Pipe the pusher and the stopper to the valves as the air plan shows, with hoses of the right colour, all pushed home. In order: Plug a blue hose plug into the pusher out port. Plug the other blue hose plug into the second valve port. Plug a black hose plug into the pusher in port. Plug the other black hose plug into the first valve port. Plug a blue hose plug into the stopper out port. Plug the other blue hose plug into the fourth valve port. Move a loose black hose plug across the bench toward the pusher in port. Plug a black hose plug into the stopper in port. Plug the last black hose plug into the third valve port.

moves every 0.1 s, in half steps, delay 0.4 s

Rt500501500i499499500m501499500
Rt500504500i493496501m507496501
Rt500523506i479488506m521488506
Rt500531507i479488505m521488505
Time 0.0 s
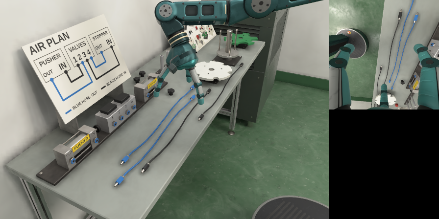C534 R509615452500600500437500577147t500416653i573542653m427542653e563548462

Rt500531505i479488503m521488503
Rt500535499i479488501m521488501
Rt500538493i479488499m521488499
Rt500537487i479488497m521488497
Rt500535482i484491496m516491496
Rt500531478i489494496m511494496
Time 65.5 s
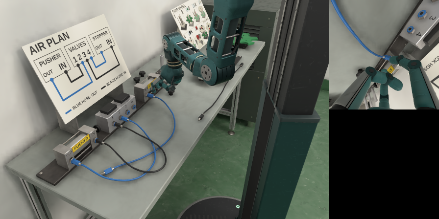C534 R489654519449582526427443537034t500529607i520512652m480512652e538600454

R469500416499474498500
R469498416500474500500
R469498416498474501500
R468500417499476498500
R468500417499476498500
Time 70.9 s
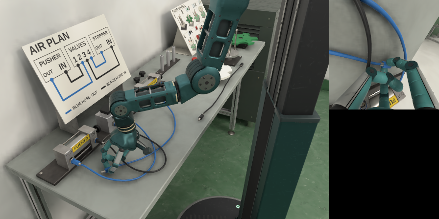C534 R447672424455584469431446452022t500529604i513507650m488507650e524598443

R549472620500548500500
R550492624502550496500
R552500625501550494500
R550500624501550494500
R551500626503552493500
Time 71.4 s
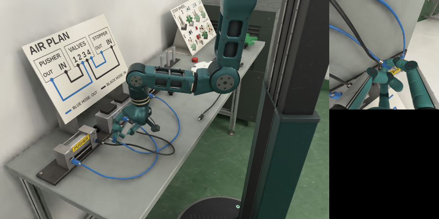C534 R455655443442579479426438474021t500529605i512507649m489507649e540600446

R549502627501552492500
R543508622500548490500
R532518610498542487500
R509534577497528482500
R487544541496512481500
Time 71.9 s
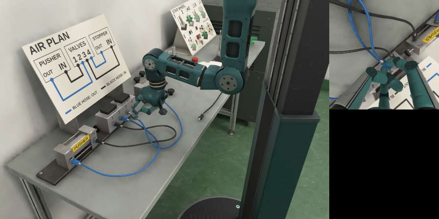C534 R469654477443582506419442510021t500529604i512507649m489506649e546600444

R481540518496502483500
R486526508497500490500
R494512502
hold
hold
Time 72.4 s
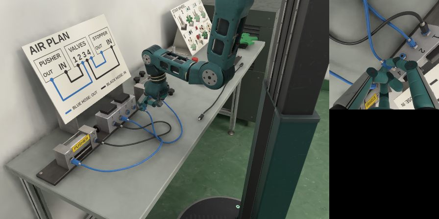C534 R473662497457589516417454533021t500529605i512507649m489506649e536600452

hold
R496508508497502492500
R493512515494504485500
R490510517497504485500
R489506515499504491500
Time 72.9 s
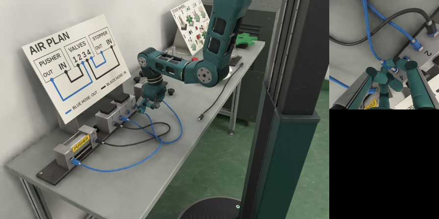C534 R472665498460590515416457533021t500529604i512507649m489506649e532599454

R488504511499502496500
R489500508
R489496505
R491494504
R493490505
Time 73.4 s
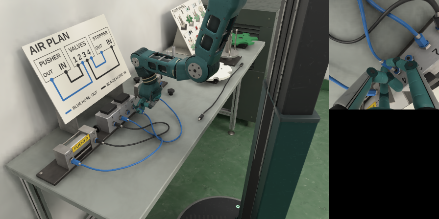C534 R470667501469594514414466537021t500529605i512507649m489506649e526597459

R493484505
R493486505t500500502
hold
hold
Rt500500498
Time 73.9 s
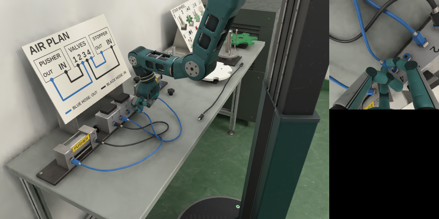C534 R469666501470594513413467537021t500529604i512507649m489506649e523597461

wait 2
R489494508498502504500
R483494514493502507500
R480492517490502510500
R478492521488502511500
R478494521490500510500
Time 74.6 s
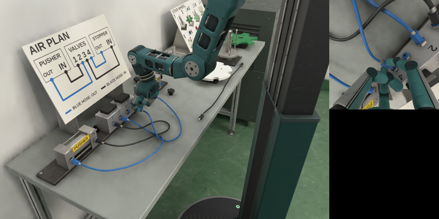C534 R469665502470595513413467537021t500529604i513507650m489507650e523597461

R477494519497500507500
R476494515512500499500
R477494512526502491500
R477496509532500490500
R477496509530500491500
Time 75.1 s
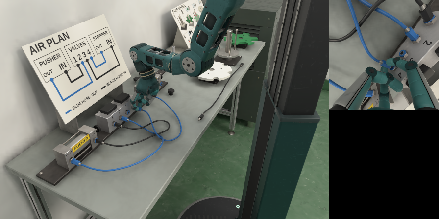C534 R468665503466594503415468542021t500529604i513507650m489506650e521595465

R479496512513500501500
R483496514494500509500
R489498513489500513500
R495500506493500510500
R500500503
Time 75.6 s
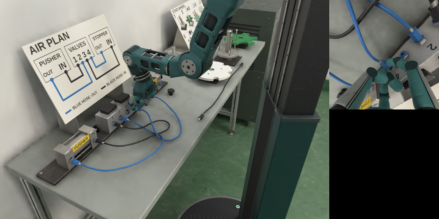C534 R467664503475595519412469536021t500529604i513507649m489506650e520595462

R503500500500500503500
hold
hold
hold
R500500503497506502500
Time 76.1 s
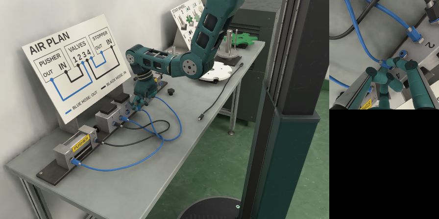C534 R467665503470594514414467538021t500529604i513507650m489506650e521596462

R495498506492510503500
R493498510487508507500
R488496514487502509500
R483496517490500510500
R480496520496502505500
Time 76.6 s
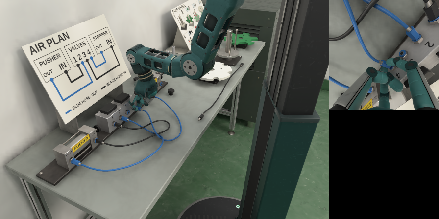C534 R467665503469594513415466541021t500529604i513507650m489507650e522596462

R477496516510502497500
R475494513526500491500
R475496510532500490500
R475496510530500491500
R481496511512500499500
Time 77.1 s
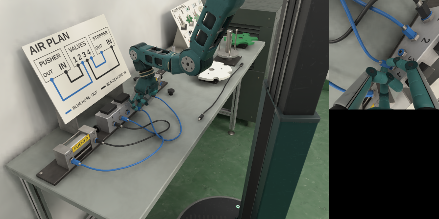C534 R467665503467594505417468546021t500529604i513508650m489506649e520595466

R485496513494500509500
R486496515488500511500
hold
R485496510509500499500
R483496507520500493500
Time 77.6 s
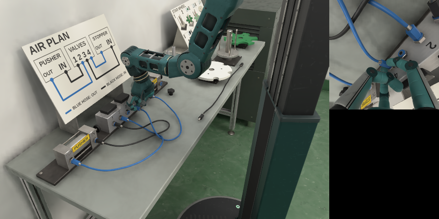C534 R466664503475595520414468540021t500529604i513507650m489506649e519595462

R484496509510502500500
R488498511494502509500
R496498508488500511500
R502500503491500509500
R506502498495500506500
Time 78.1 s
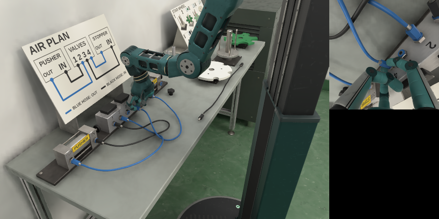C534 R466664503476595522413469539021t500529604i513507649m489506650e518595462

R509502496
hold
hold
Rt500500502i500500498m498501498
Ri508505498m492505498
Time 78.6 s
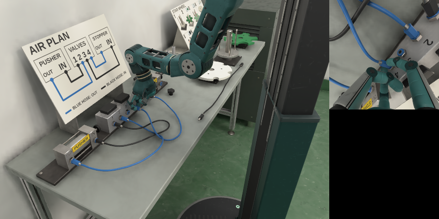C534 R466664503470594515416466542021t500529604i513508650m489506650e521596463

hold
Ri508505498m491505499
Rt500500498i506503502m494504502
Ri501501504m497501504
Ri498499504m501500504
Ri497498503m502499503
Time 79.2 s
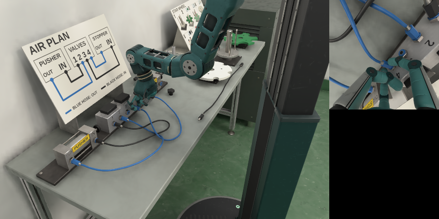C534 R467665503470594515416466542029t500529606i518510648m484510648e522596462

Rt500500501
hold
Rt500500502
hold
R500498500
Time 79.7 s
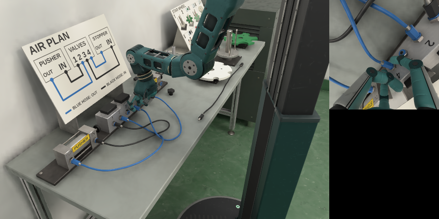C534 R467665503470594515416466542035t500529604i521512652m479512652e522596462

R503484498502500503500
R511468495506500508500
R532456482511500519500
R558452471514496527500
R578460471510480520500
R583472482503464510500
R575488495500454503500
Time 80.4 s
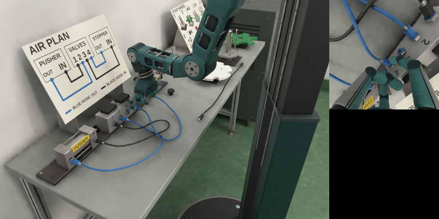C534 R468661502467593517417463541034t500529606i520512652m480512652e524597460

R567500504500448500500
R562504507500446500500
R562502507500446500500
R563502506500446500500
R565502508502444499500
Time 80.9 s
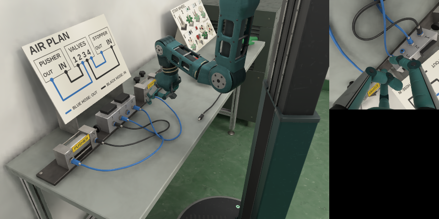C534 R485652497451586512416449521034t500529606i520512652m480512652e543600446

R565502508502442499500
R565502508500440500500
R566504507500440500500
R569504507500438500500
R572506508500436500500
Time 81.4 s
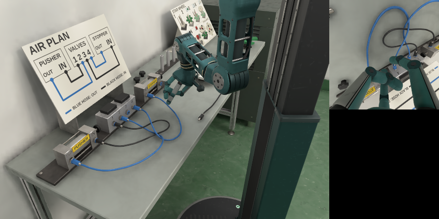C534 R502653498450586487417449478034t500529606i520512652m480512652e545600443

R573512506500438500500
R568528506500454500500
R557542504500472500500
R540540504
R524528503
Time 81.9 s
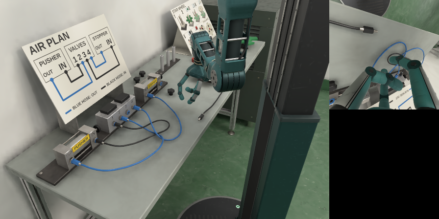C534 R520654499464585462441447438034t500529606i520512652m480512652e543600446

R510516500
hold
hold
R500498500
R500502500
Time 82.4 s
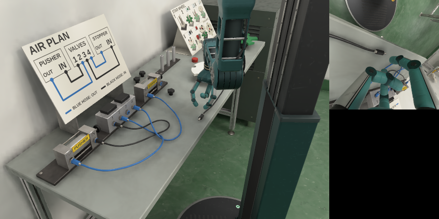C534 R534662500473585454458447427034t500529606i520512652m480512652e543600448

R502520499499498498500
R500540497
R500546497
R502542499
R500530500
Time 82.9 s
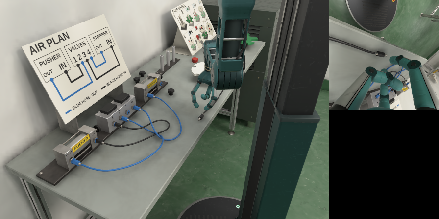C534 R534663500473585455458447426034t500529606i520512652m480512652e543600448

R500520500
hold
hold
hold
hold
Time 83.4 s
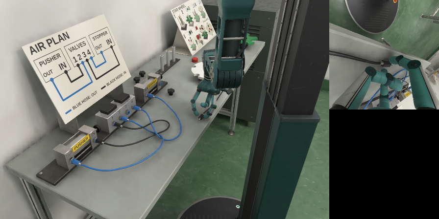C534 R534673500474585454458447426034t500529606i520512652m480512652e543600449

Ri488493498m512493498
Ri482490490m518490490
Ri482490490m518490490
Ri483490489m517490489
Ri483490488m517490488
hold
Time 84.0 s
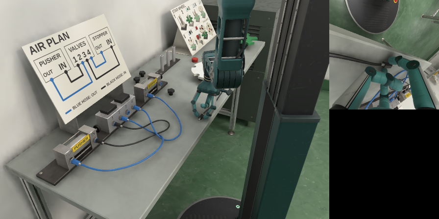C534 R534674500474585454458447426026t500529606i515509652m485509652e543600449

Rm517490489
Rt500500499i483490489
Rt500500498
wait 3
R499484498498500501500
R495464493494500502500
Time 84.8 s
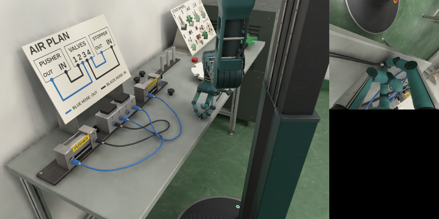C534 R534674500474585454458447426022t500529605i512507650m487507650e543600449

R485438476491500504500
R470422458487500507500
R443426440489500508500
R418442431490500507500
R400468429
R391488433498500501500
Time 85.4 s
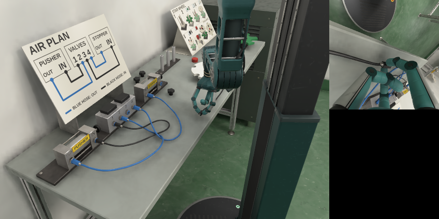C534 R533667498473583451459444428022t500529604i512507650m487507650e543600448

R387498435500500500500
R392500435502500499500
R399500427
R407500419503500500500
R424500404
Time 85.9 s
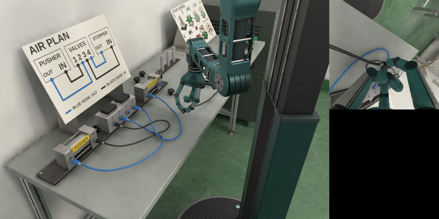C534 R511654481470579447461439431022t500529604i512507650m487507650e546600438

R442498391503500500500
R468498383
R488500381500500500500
R503504380502500499500
R503512387503500498500
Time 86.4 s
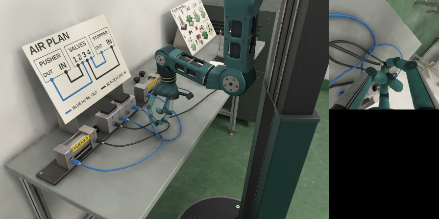C534 R487654461472581449460442429022t500529604i512507650m488507650e550600441

R496544402507500495500
R485572420513500493500
R484578447514500492500
R489568471511500495500
R495546489507500495500
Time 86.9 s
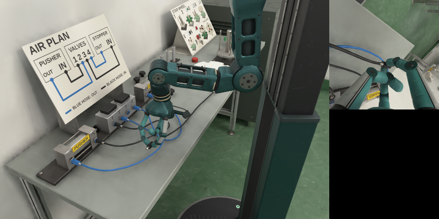C534 R483655431474584452459445427022t500529604i512507650m488507650e557599446

R499526496
R500510500502500499500
hold
hold
hold
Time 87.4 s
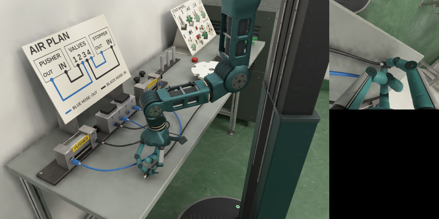C534 R480672419479590461456456422022t500529604i512507650m488507650e547600447

Ri508505498m492505498
Rt500500501
Ri508505498m492505498
Rt500500502i509505502m491505502
Ri504502504m497502504
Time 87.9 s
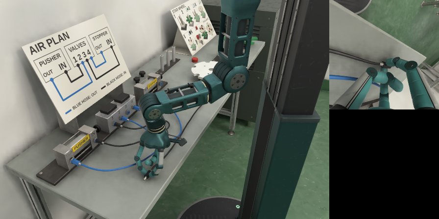C534 R480674419479590462456456422022t500529604i512507650m488507650e546600447

Ri500500504m500500504
Ri498499503
Rm502499501
hold
Ri499499500
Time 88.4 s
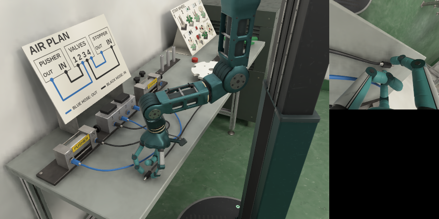C534 R480674419479590462456456422038t500529606i523513649m477513649e546600447

hold
Rm501500501
R500496500
R500476500
R501450502
R500424507500504500500
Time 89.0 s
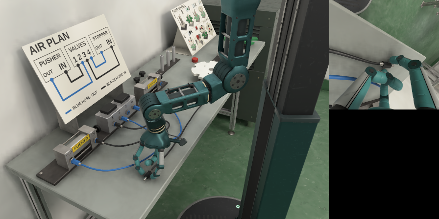C534 R480674419479590462456456422035t500529607i521512652m479512652e546600447

R500414517498510501500
R500434552498530504500
R500462589498552504500
R500484610498566504500
R499494616498568504500
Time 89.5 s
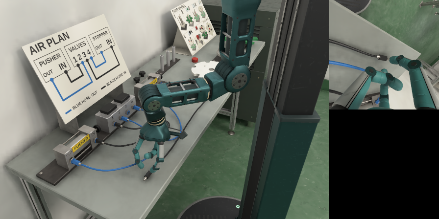C534 R480664419478590462455456422034t500529606i520512652m480512653e547600447

R501500615500570503500
R500500613500570503500
R507502610501570502500
R515502607501570502500
R526502602501572502500
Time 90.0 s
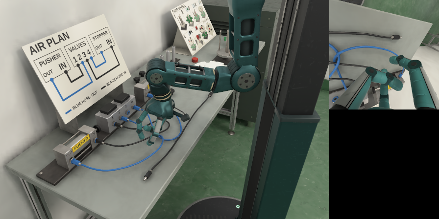C534 R480654442461588474428453450034t500529606i520512652m480512653e555599446

R534502596501572502500
R541500591500570500500
R547500587499570498500
R552500583500570500500
R558500581502570499500
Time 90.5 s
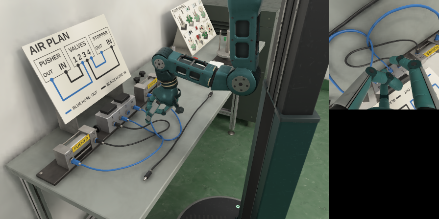C534 R483654471451587502413451503034t500529607i520512652m480512653e554599440

R565500577502570499500
R570500573503570500500
R576500571503570500500
R579500569503568500500
R580500568503568500500
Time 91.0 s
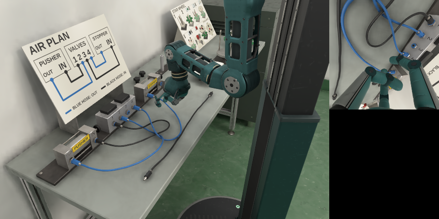C534 R496654494461587530432451554034t500529607i520512652m480512653e551600438

R580500568503568498500
R582500569503570498500
R580500571503570498500
R583502571502570499500
R581508572502566499500
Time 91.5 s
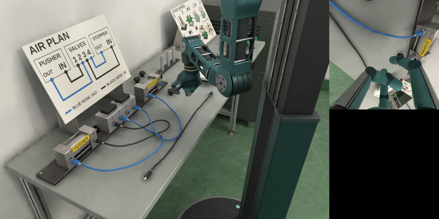C534 R517654513486586549477449583034t500529606i520512652m480512653e546600439

R565524564502548499500
R546540553502528499500
R527540535502512499500
R512528521
R504514509
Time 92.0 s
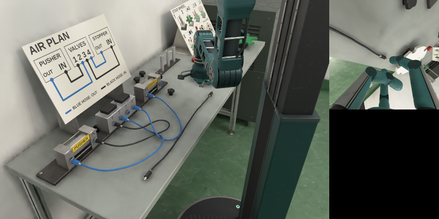C534 R540655532518585549530448580034t500529607i520512652m480512653e542600452

hold
R500500500
hold
R500504500
R500522497
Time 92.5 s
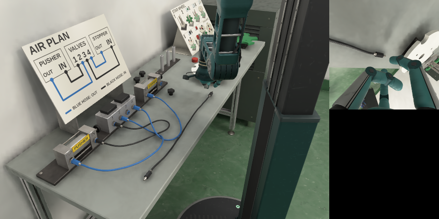C534 R547663541525585547540447575034t500529607i520512652m480512653e542599461

R502540496
R502546496
R502542499
R500530500
R500520500
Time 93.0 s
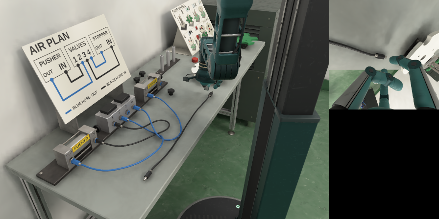C534 R547666540525585547540447575034t500529606i520512652m480512653e543599461

hold
R499502498500502500500
hold
R499500498500500500500
R500500500i491495501m508495500
